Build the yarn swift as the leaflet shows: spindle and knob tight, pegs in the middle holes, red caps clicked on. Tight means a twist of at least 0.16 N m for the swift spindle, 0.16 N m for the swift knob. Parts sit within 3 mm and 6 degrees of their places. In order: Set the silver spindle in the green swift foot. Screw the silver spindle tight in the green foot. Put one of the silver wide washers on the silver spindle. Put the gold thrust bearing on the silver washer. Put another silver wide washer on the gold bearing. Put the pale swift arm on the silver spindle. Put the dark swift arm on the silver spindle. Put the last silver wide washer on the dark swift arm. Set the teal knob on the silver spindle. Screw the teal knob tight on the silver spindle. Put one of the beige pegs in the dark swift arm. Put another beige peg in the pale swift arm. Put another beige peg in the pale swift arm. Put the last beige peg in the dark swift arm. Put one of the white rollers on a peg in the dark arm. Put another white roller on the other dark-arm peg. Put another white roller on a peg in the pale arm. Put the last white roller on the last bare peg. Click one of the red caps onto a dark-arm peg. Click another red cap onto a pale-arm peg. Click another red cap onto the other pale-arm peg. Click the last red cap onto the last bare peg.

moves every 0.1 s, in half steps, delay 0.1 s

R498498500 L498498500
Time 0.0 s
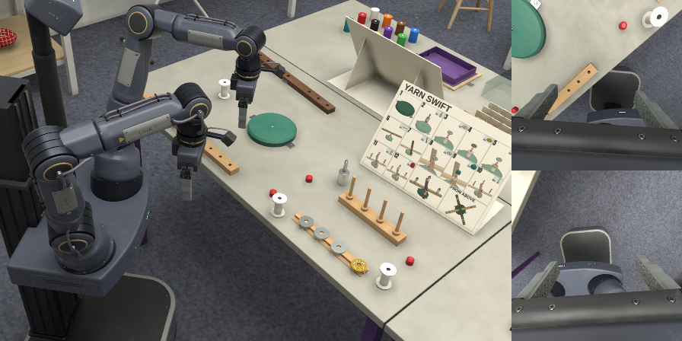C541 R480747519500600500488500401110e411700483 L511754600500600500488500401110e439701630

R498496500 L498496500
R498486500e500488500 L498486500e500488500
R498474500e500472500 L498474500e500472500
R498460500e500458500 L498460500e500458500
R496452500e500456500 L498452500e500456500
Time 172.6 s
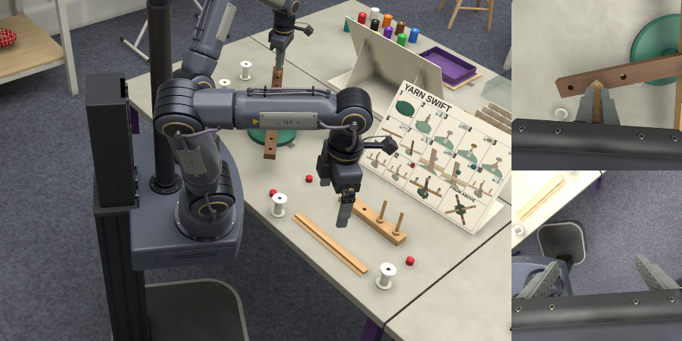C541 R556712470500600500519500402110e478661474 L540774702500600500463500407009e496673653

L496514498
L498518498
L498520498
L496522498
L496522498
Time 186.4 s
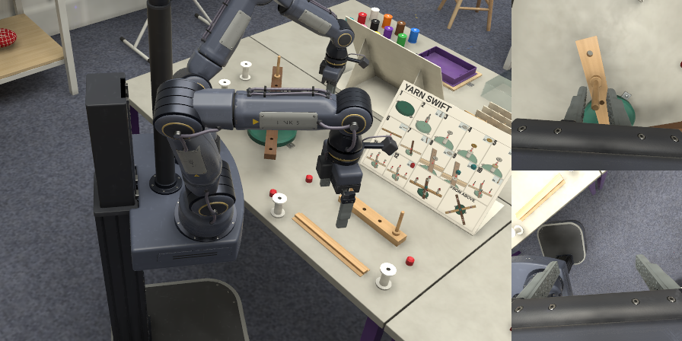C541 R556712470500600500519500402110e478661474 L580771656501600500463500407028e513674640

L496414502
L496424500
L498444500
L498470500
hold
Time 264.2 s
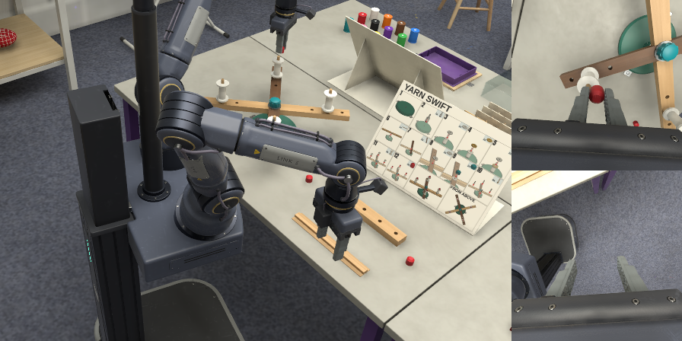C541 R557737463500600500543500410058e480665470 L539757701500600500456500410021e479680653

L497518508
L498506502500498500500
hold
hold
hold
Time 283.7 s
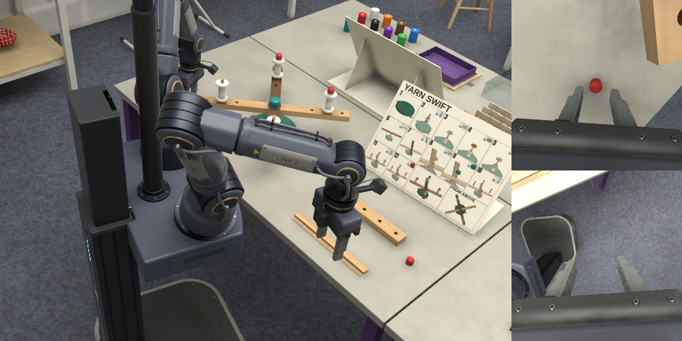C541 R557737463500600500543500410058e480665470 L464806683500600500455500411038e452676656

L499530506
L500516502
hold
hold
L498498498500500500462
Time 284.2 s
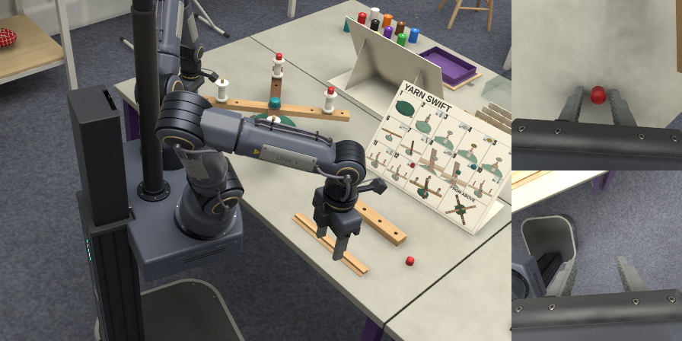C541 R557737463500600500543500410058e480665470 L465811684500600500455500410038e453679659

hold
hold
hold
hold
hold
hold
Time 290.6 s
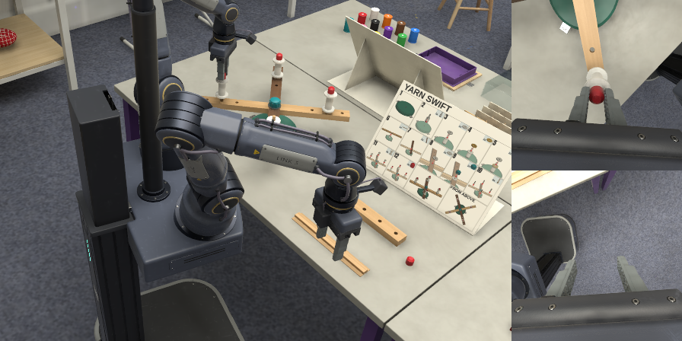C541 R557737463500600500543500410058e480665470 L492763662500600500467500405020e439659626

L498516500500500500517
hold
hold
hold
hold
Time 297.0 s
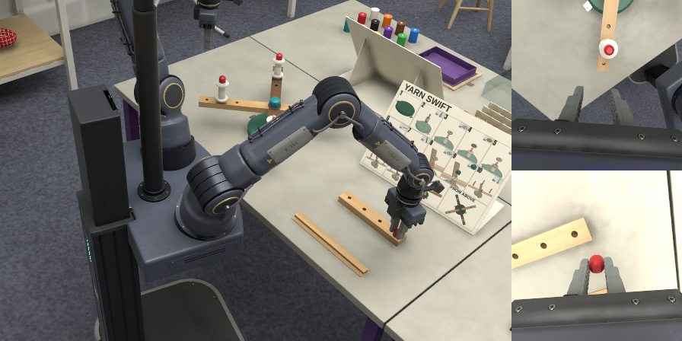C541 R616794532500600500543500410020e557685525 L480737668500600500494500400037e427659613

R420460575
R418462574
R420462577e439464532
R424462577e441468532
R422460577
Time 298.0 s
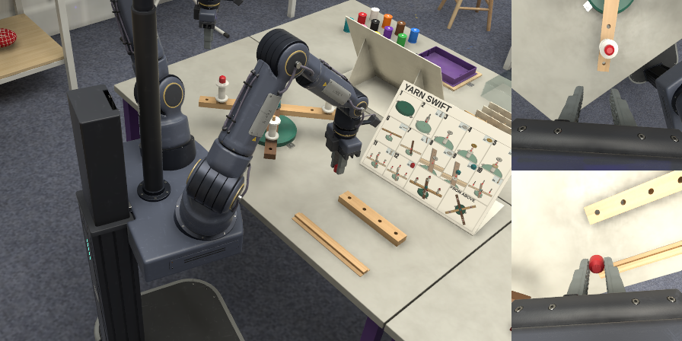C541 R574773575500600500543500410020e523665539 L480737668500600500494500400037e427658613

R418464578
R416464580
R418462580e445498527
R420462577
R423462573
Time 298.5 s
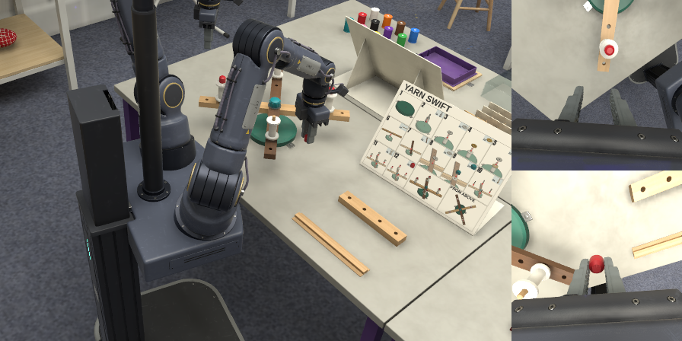C541 R553764596500600500543500410020e510664545 L480738668500600500494500400037e427659613

R425460571
R425466567
R427476565
R452500543
R476516522
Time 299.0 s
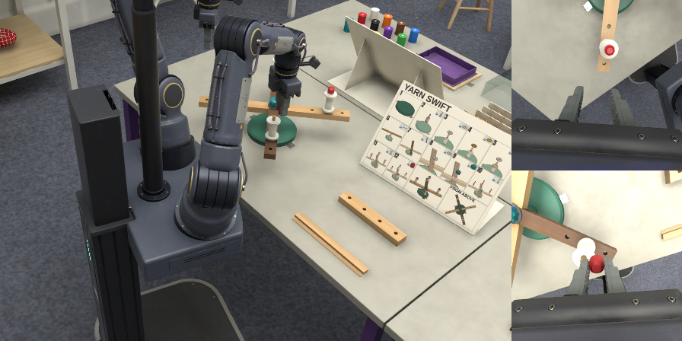C541 R536757613500600500543500410020e502665550 L480738668500600500494500400037e427659613

R492518503
R498506498
hold
hold
hold
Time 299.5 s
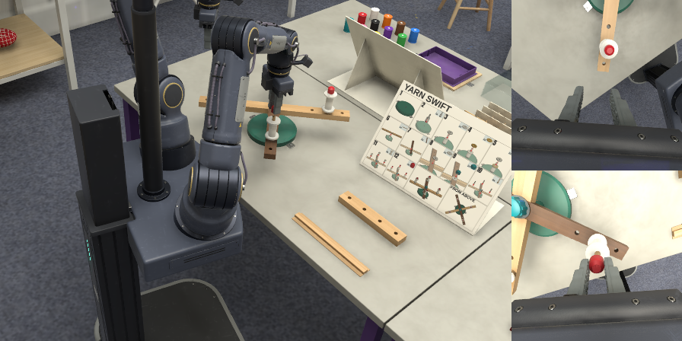C541 R533759616500600500543500410020e501667552 L480737668500600500494500400037e427659613

hold
hold
R501498494
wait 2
R498500498
hold
R498502498
R498504496
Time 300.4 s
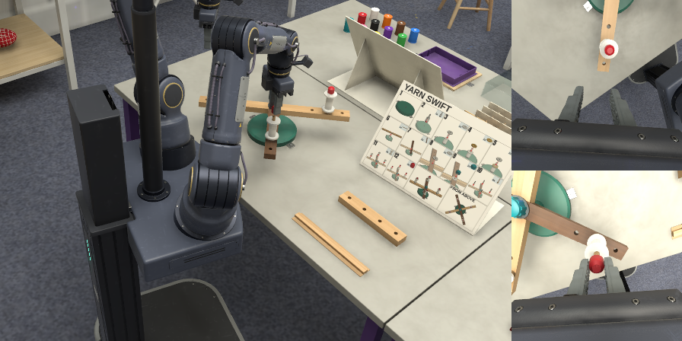C541 R533759615500600500543500410020e501667552 L480738668500600500494500400037e427659613

R496508496
R496514498
R498518498
R498518498
R500516496
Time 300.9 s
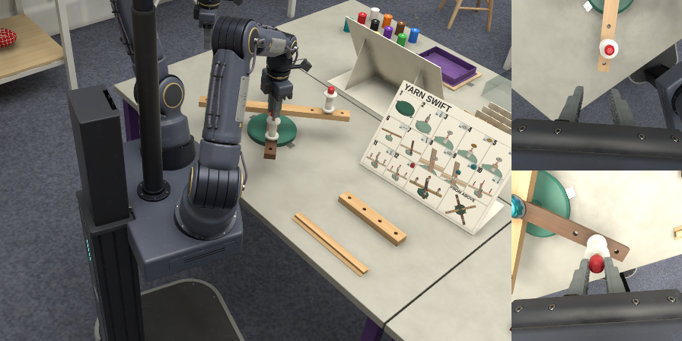C541 R532763615500600500543500410020e501667553 L480738668500600500494500400037e427659613

R500516496
R500510496
hold
hold
R498508498
R498516498
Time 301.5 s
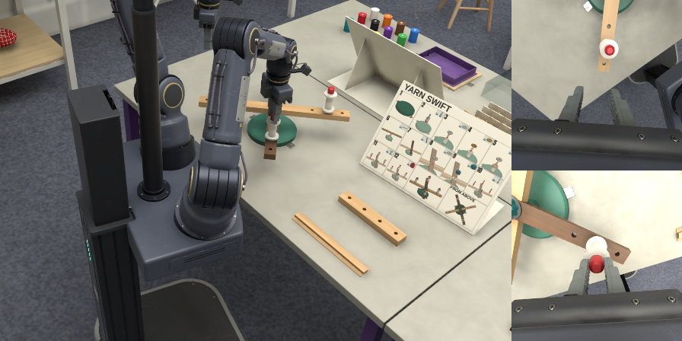C541 R532766615500600500543500410020e502668555 L480737668500600500494500400037e427659613

R498520496
R498516496
R498512496
R498508496
R498498496
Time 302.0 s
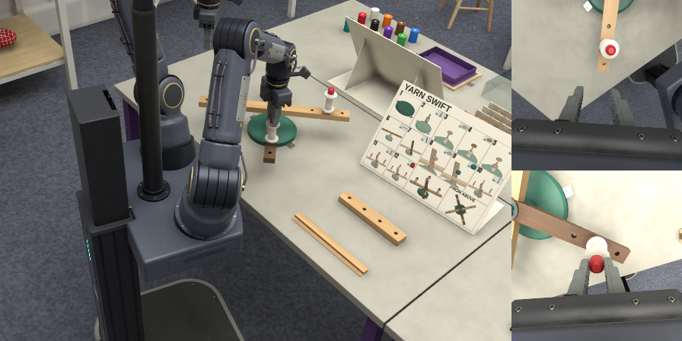C541 R532769615500600500543500410020e502669556 L480737668500600500494500400037e427659613

R499488494
R501480494
R501476492
R501474494
R498478496
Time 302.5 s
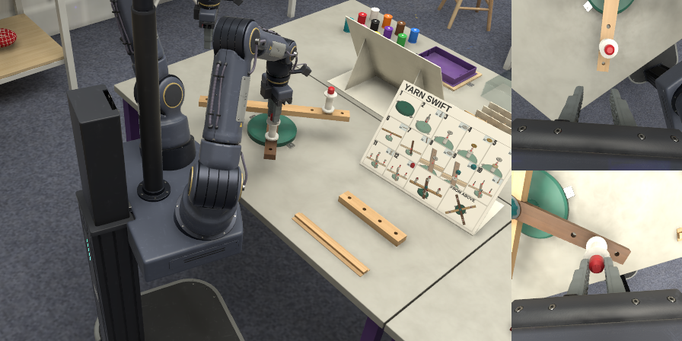C541 R532765615500600501543501410020e502668554 L480738668500600500494500400037e427659613

R498484496
hold
hold
hold
R496504498498502500500
R496512498
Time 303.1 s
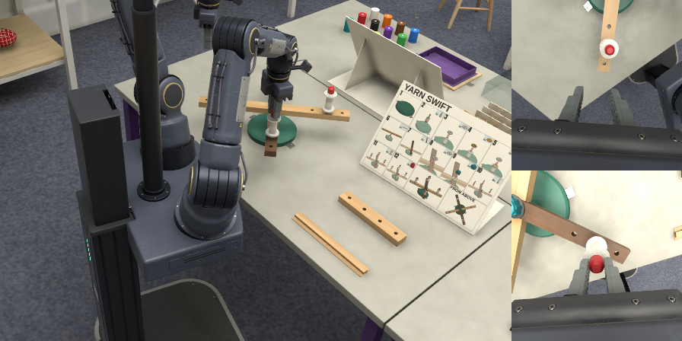C541 R532763615500600501543501410020e501667552 L480737668500600500494500400037e427659613

R494516497500502500500
R496514498500502500517
R496508498e491504509
hold
hold
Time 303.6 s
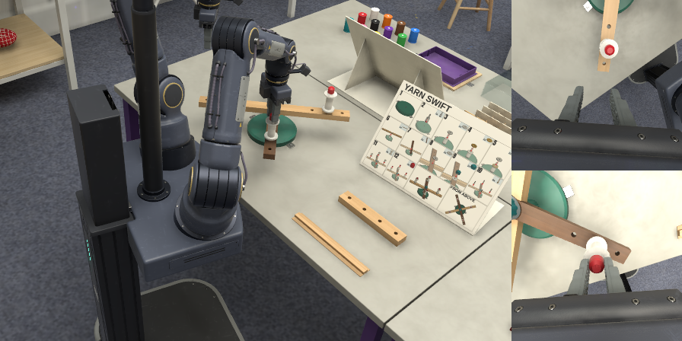C541 R532766615500600500542500409020e500668554 L480737668500600500494500400037e427658613

hold
hold
hold
hold
R498498498500502500462
hold
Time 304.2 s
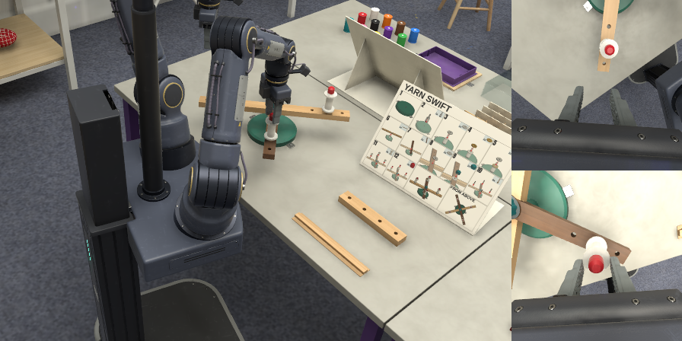C541 R532766615500600500541500409037e500668554 L480738668500600500494500400037e427658613

hold
hold
hold
hold
hold
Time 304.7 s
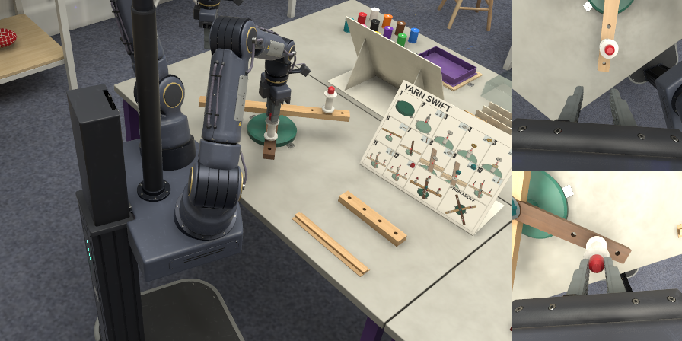C541 R531766615500600500541500409021e500668555 L480737668500600500494500400037e427658613

hold
R502500498500498500500
R504500498
R504500498500498500517
hold
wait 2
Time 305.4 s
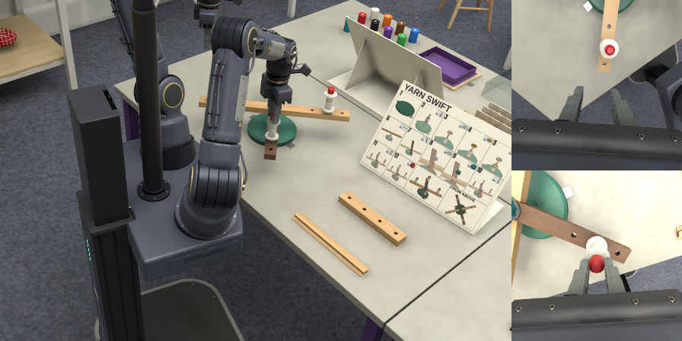C541 R532766615500600500542500409020e501668555 L480737668500600500494500400037e427658613

hold
hold
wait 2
R498498498502500500462
hold
hold
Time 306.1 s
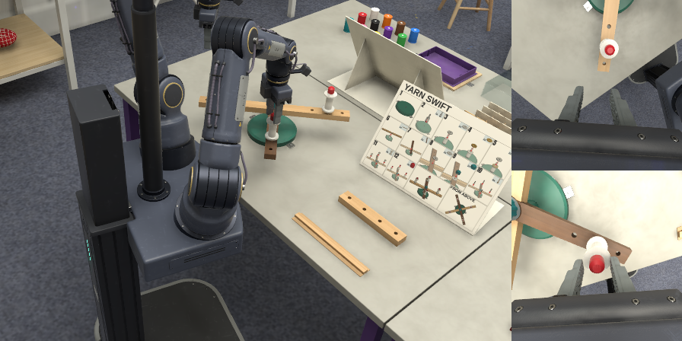C541 R532766615500600500542501409037e501668555 L480737668500600500494500400037e427658613

hold
hold
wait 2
R498498496
hold
R496498496
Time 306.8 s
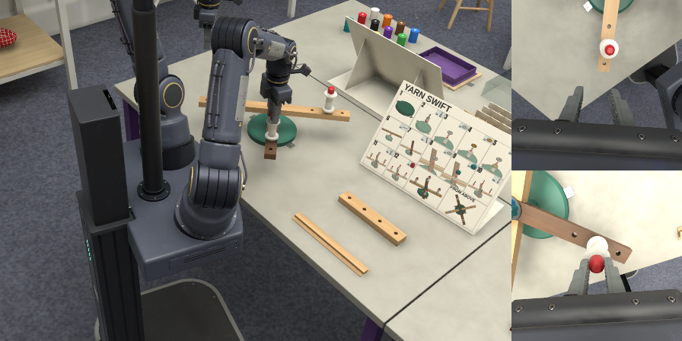C541 R532766615500600501542501409020e501668555 L480738668500600500494500400037e427658613

R496498498500502500517
hold
hold
hold
hold
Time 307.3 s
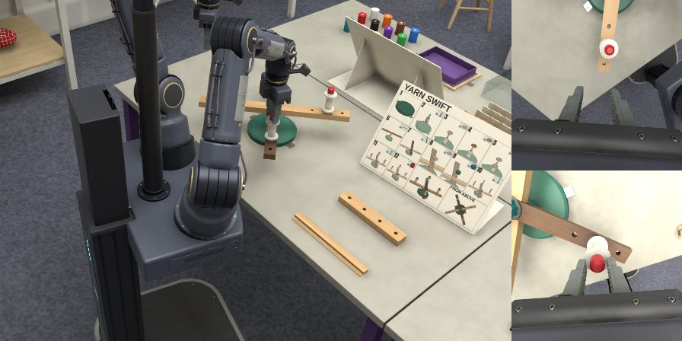C541 R532766615500600501541501409037e500668554 L480737668500600500494500400037e427658613

hold
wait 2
R498476496
R496450496
R493424489
R490414481
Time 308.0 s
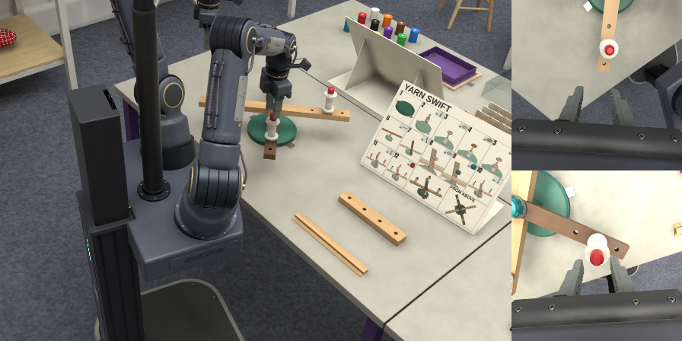C541 R531757614500600501541501409037e500665550 L480738668500600500494500400037e427658613

R490404475
R492408475
R496426482
R495448485
R497472492
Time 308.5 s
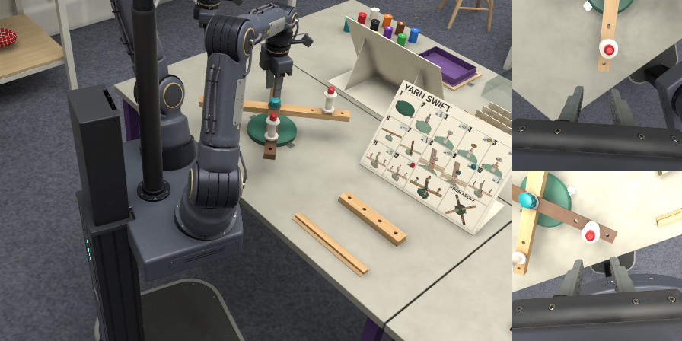C541 R530738610500600501542501409037e498661541 L480737668500600500494500400037e427658613

hold
hold
hold
hold
hold
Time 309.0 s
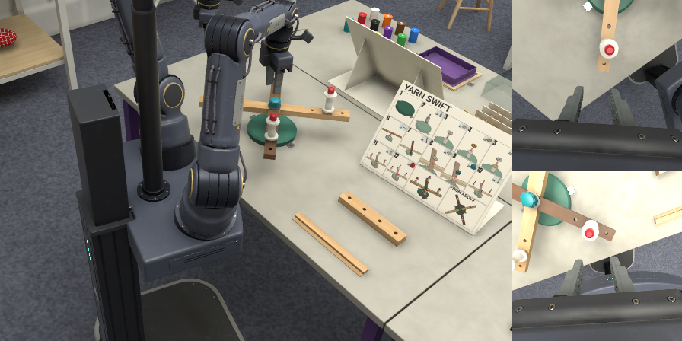C541 R529736610500600500541501409037e498660539 L480738668500600500494500400037e427658613

hold
hold
hold
hold
hold
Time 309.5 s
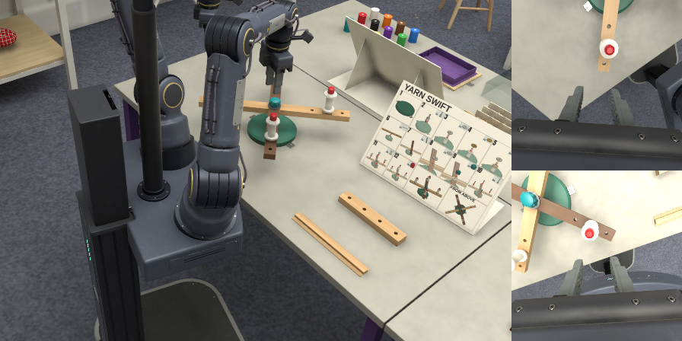C541 R529736610500600500542501409037e498660539 L480738668500600500494500400037e427658613

done
